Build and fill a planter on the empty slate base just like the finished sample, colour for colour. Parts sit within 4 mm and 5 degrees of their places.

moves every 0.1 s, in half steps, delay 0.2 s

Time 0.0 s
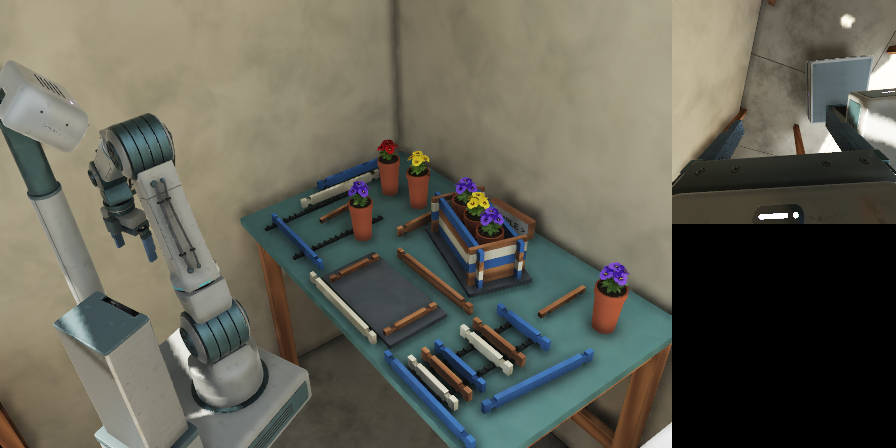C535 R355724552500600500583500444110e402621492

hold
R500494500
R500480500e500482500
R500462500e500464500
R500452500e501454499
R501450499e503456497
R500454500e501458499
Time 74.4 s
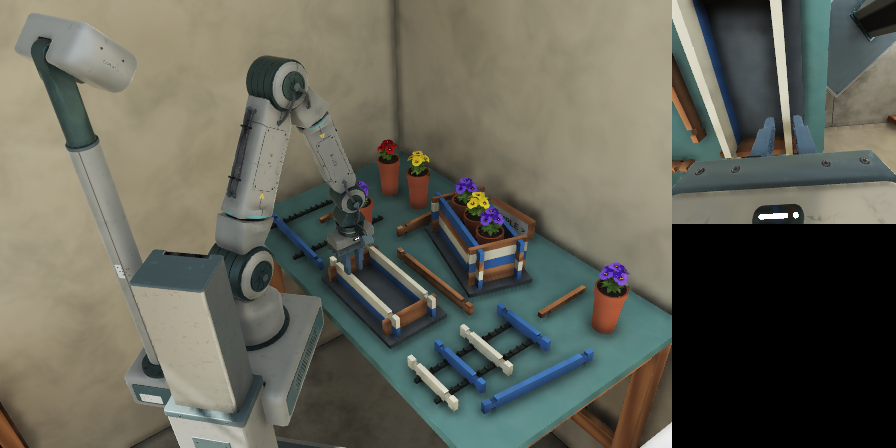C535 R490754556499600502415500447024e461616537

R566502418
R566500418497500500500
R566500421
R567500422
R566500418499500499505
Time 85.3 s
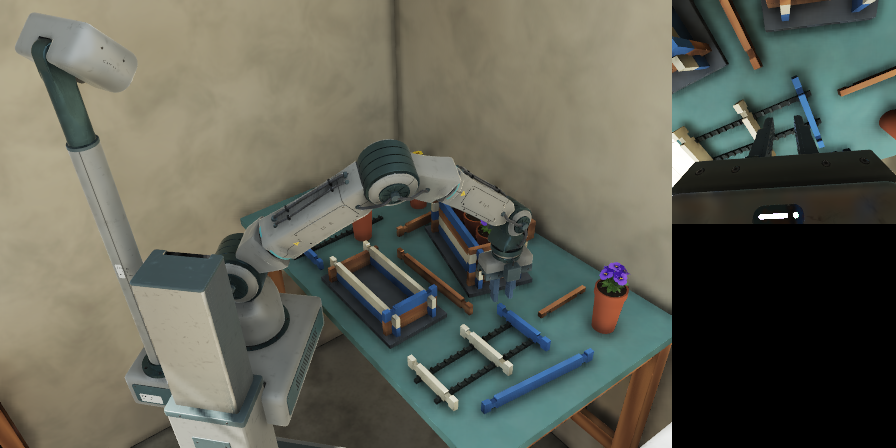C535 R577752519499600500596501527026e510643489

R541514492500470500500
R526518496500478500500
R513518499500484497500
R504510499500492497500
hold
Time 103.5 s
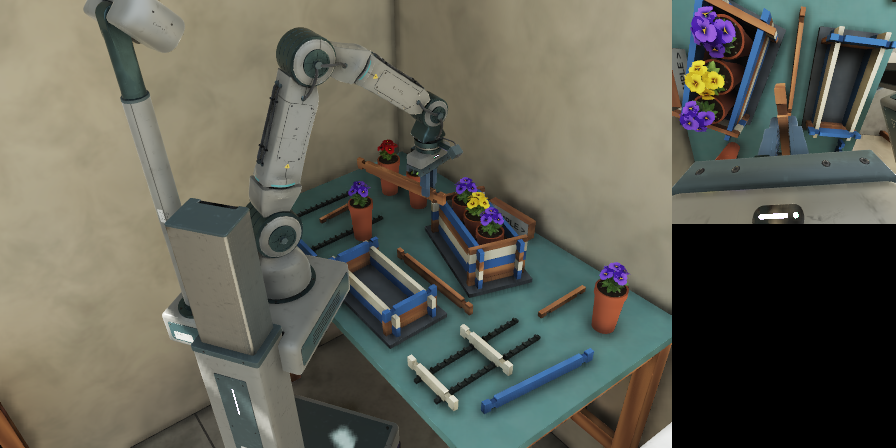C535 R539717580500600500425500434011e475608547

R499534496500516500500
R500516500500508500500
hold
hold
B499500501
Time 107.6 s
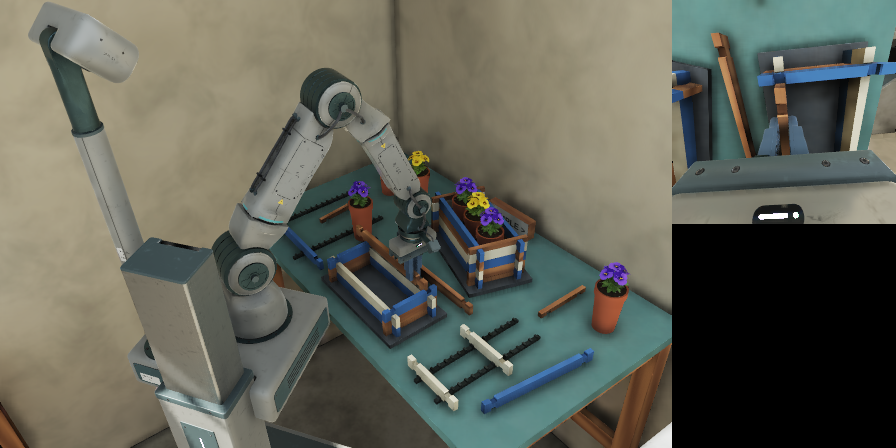C535 R526757549499600501415500447011e486622529

hold
hold
R500500500500500500500
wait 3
R500500500500500500514
R500500500500500500513
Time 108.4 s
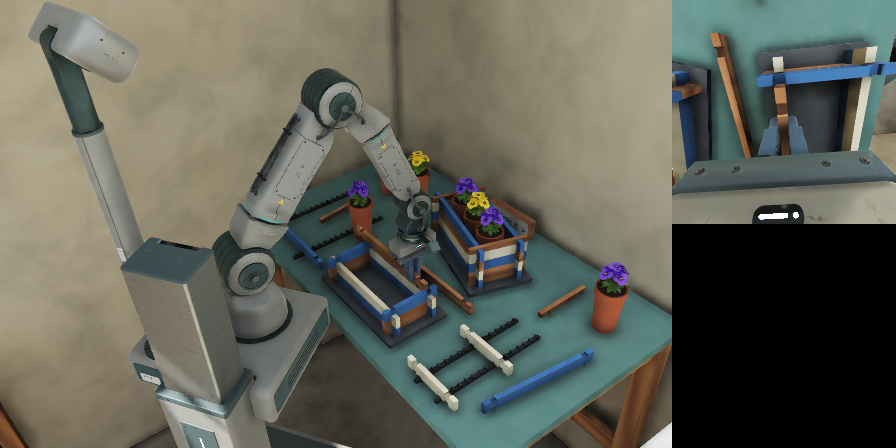C535 R526757549500600500415500447011e486623529

hold
hold
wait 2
R500500500500500500482
hold
hold
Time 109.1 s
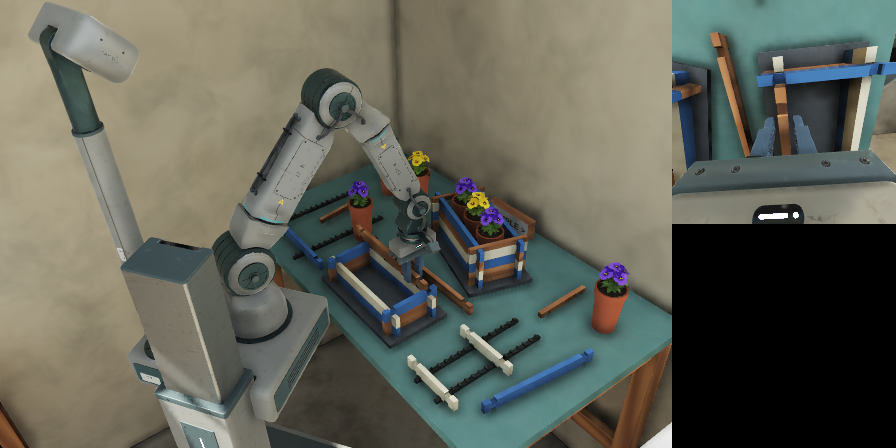C535 R526757549500600500415500447024e486623529

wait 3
R500488500
R500478500499500499500
R505474493496500498500
R509478483494500497500
R517486474
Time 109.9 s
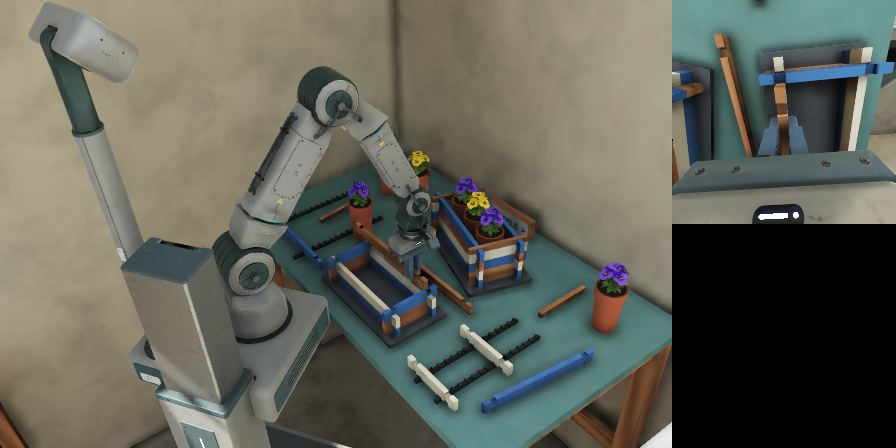C535 R526754549500600500415500447011e485621529

R518492470
R517496474
R511498485
R503500494
hold
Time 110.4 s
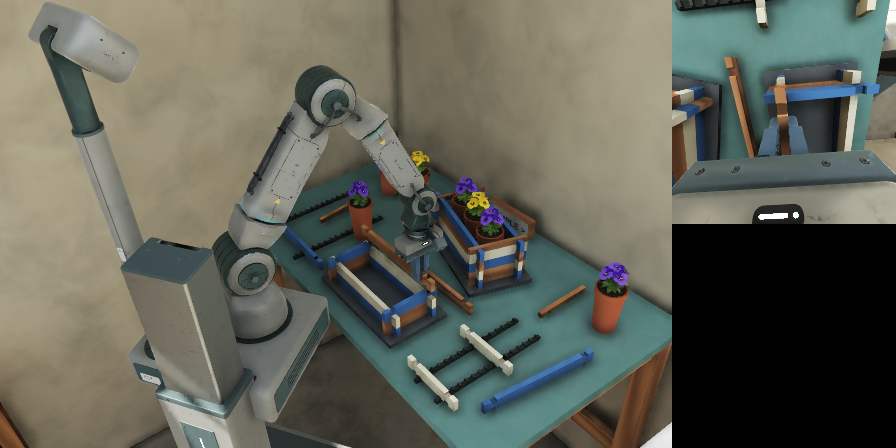C535 R530751542502600498415500447011e484620526

hold
R500504500
R499508499
R500514500
R500518500
R500518500
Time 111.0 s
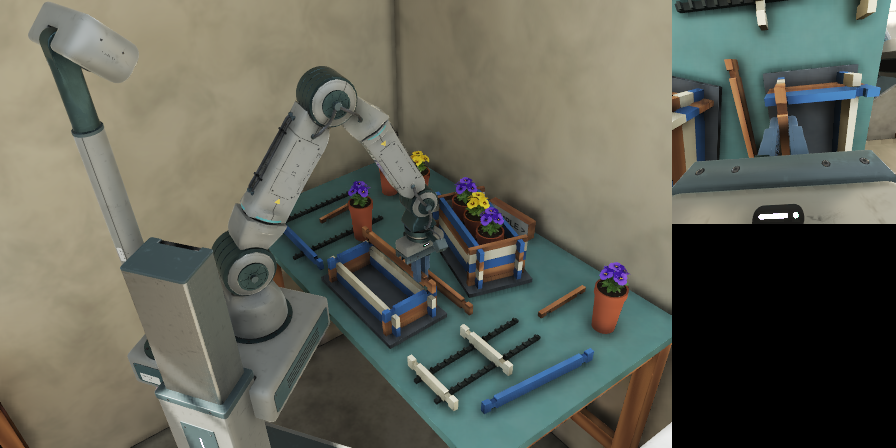C535 R530752542502600498415500447011e484620526

R500516500
R499516499
R500516500
R500510500
hold
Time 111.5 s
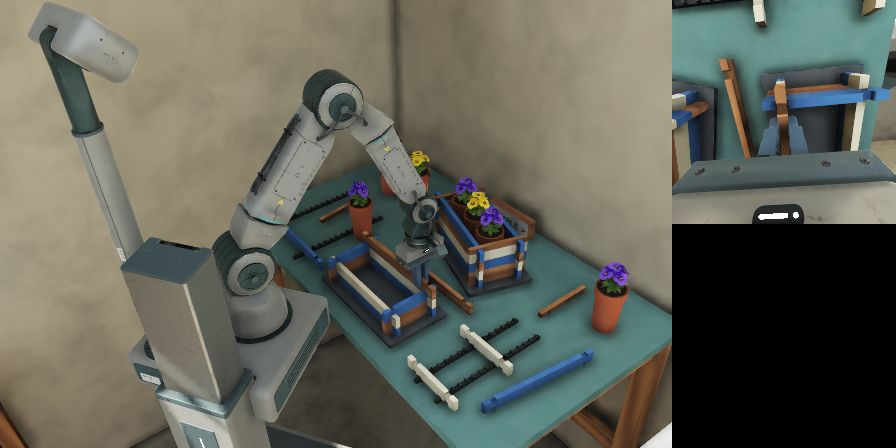C535 R530757542502600498415500447011e487623528

hold
R500500500
hold
hold
hold
R500500500500500500514
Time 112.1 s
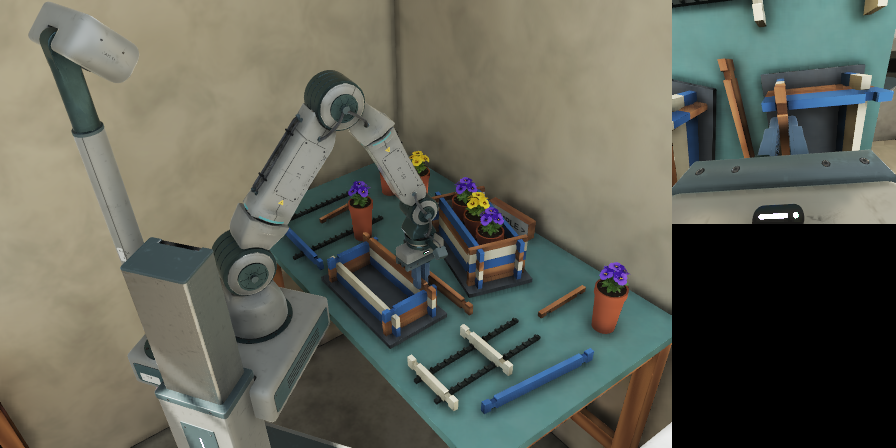C535 R530757542502600498415500447011e488623528

R500500500500500500513
hold
hold
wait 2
R500480500
R500458506
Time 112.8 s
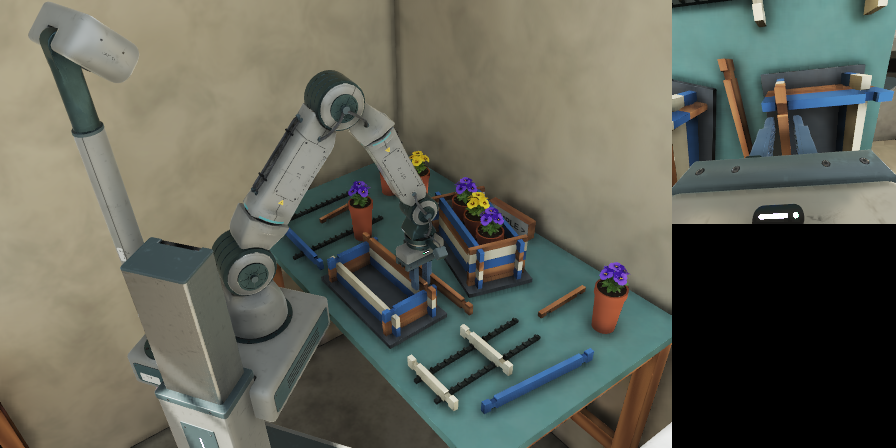C535 R530757542502600498415500447024e488623528

R502442528
R503440554501500501504
R506456584
R505478604
R506500614501500501500
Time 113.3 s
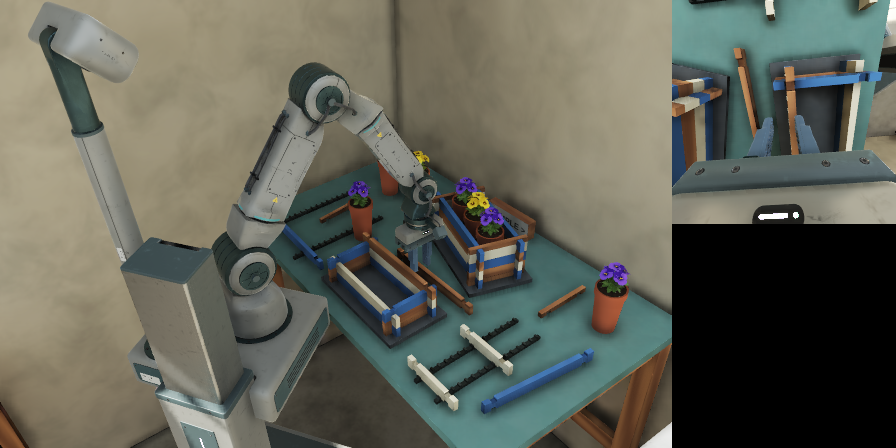C535 R531745549501600498415500447028e481619527

R506518611
R504536591
R503550568503500500503e528542542
R501550540e529536525
R502542514503500500495
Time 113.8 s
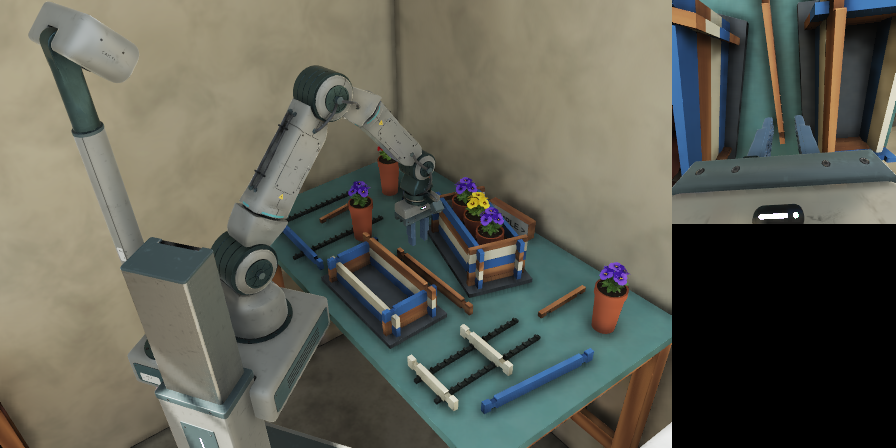C535 R532749576500600499415500447029e482625541

R500524503
hold
R500500500
hold
hold
hold
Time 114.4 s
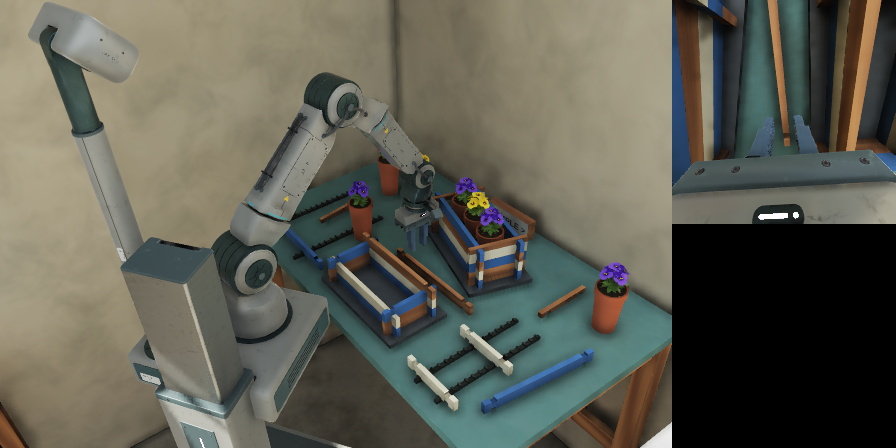C535 R532756580500600500415500447026e486631545

R500526500
R499554501
R499568501499498501500
R499564501
R499552499
R499540499
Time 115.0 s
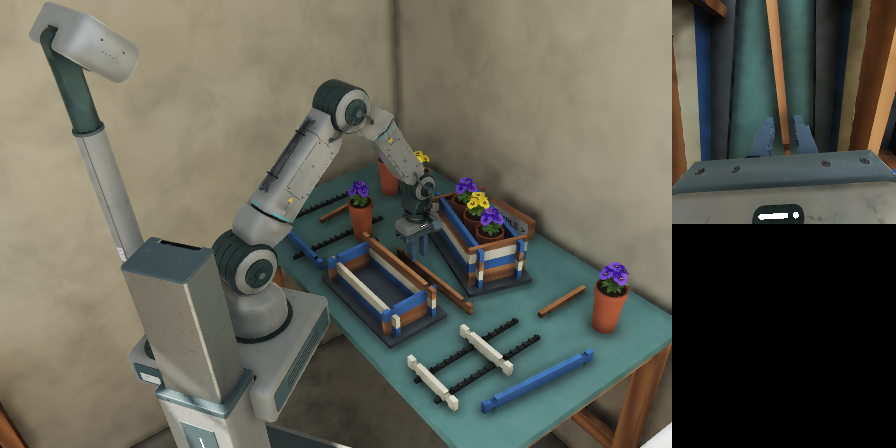C535 R532767580499600500416499446026e490636548

R500524500
R500512500
R500504500
hold
R500500500500500500480
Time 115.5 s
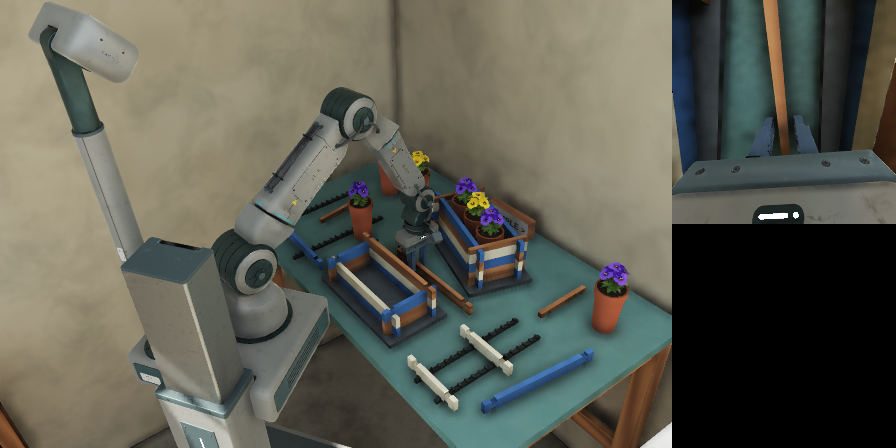C535 R532775580499600500416499446026e494643551

hold
hold
hold
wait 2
R500480500
R497456500
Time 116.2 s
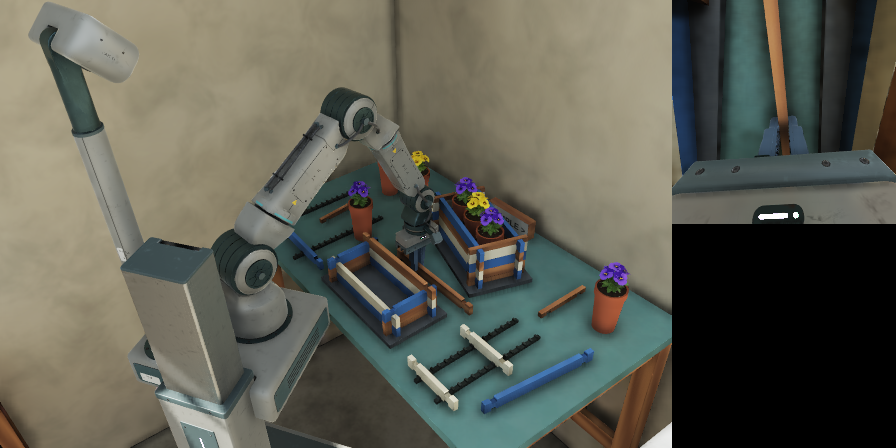C535 R532775580499600500416499446011e494643551

R492434497
R483422494
R472416490
R455416484e445432464
R439424477e441434459
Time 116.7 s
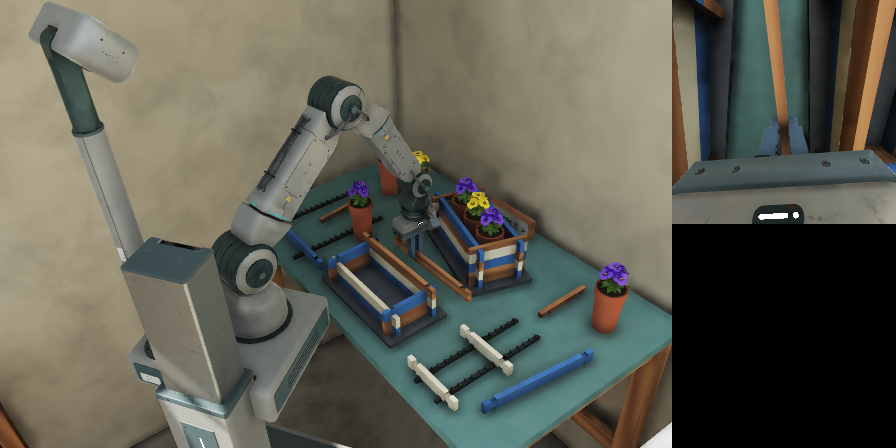C535 R529760579500600500416500446011e488634548

R428436471
R418452469
R412464466
R408476465500502500500
R408484465
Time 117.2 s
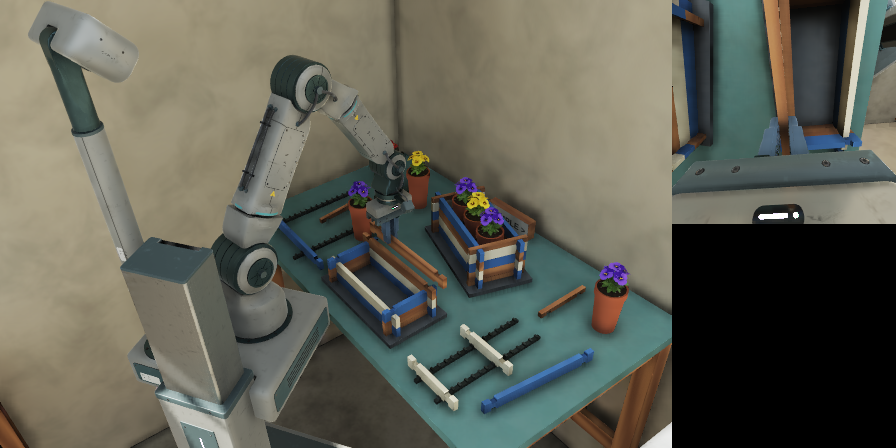C535 R512744572500600500416500446011e472618537

R405492465
R410504466
R436528474
R468548486
R490546495499500501500
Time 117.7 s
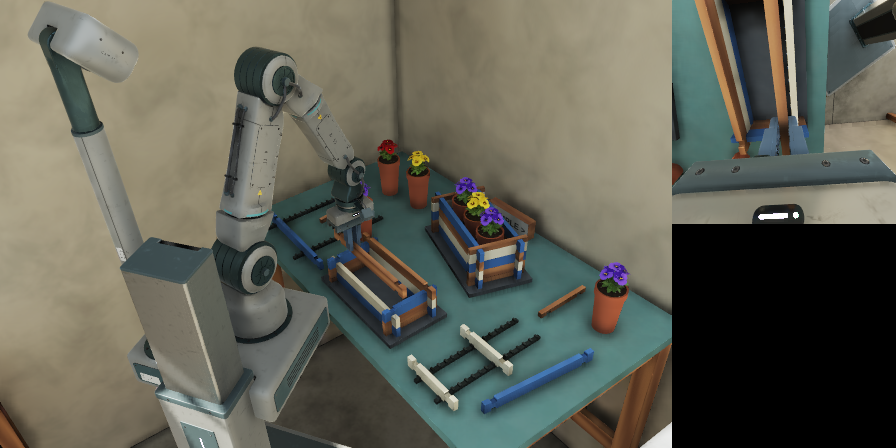C535 R488742563500600501415501447011e457609529

R497532500
R499514499
hold
hold
hold
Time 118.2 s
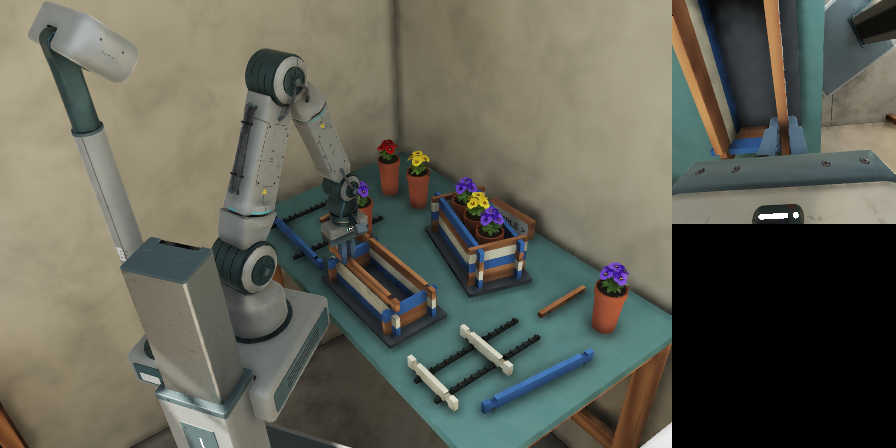C535 R485751562500600500415500447011e461612535

R499504501
R497510500
R497516500
R499520499
R500520500
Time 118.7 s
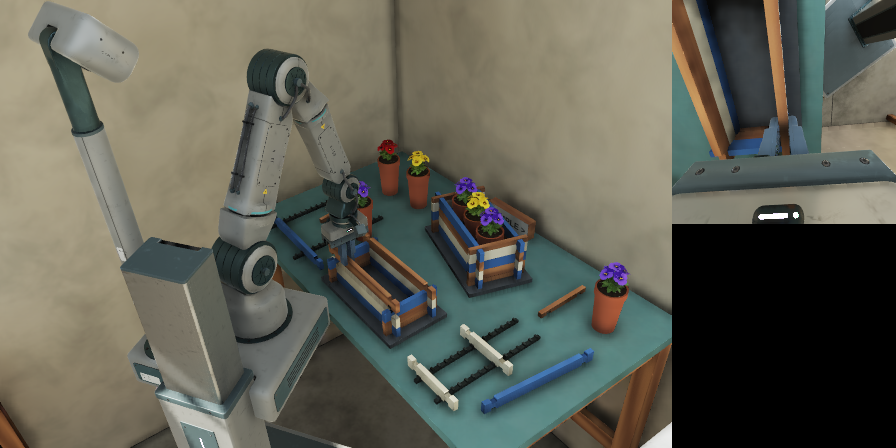C535 R485752562500600500415500447011e461613536

R500516500
R500514500
R501514499
R501510499
hold
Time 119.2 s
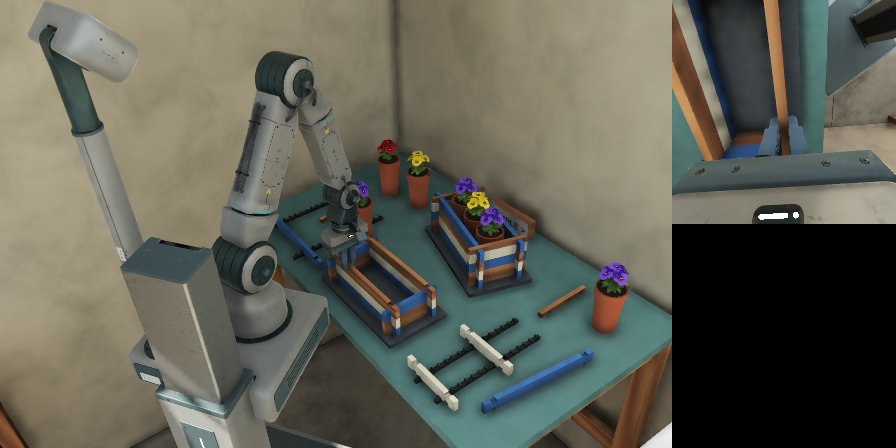C535 R485757562500600500415500447011e464615539

hold
R500500500
hold
hold
hold
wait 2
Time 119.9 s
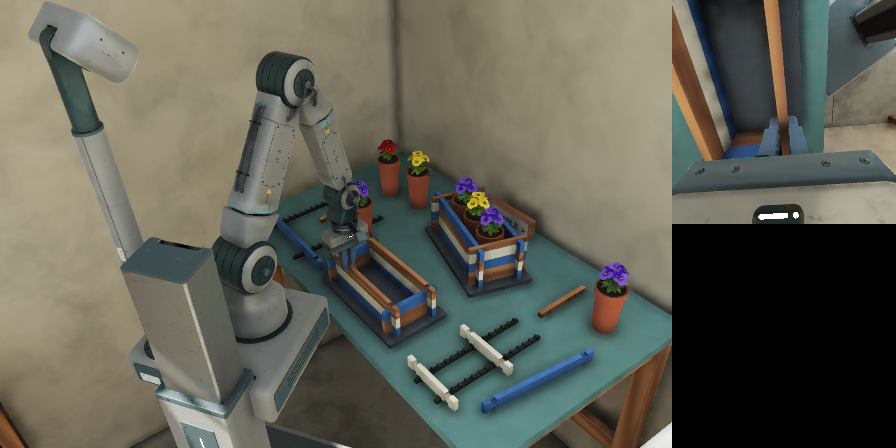C535 R485757562500600500415500447011e465616540

hold
hold
R500500500500500500515
R500500500500500500513
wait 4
R501482499
R505464493
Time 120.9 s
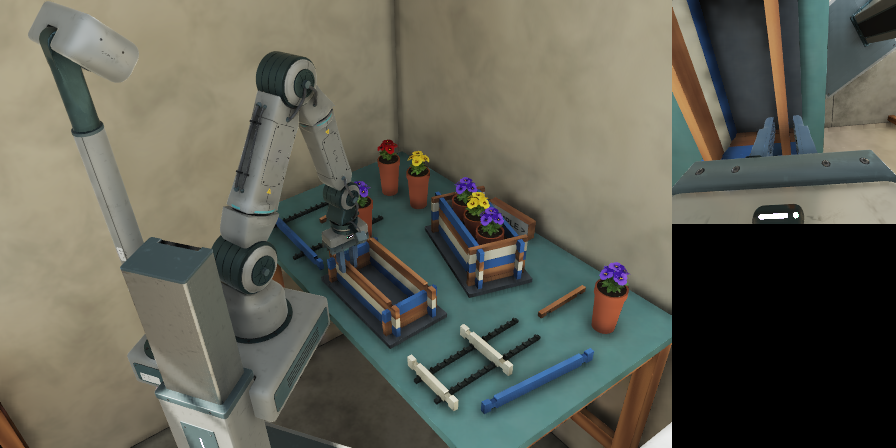C535 R485757562500600500415500447024e465616540

R515456472
R531464448
R546478426
R554492413
R554500408
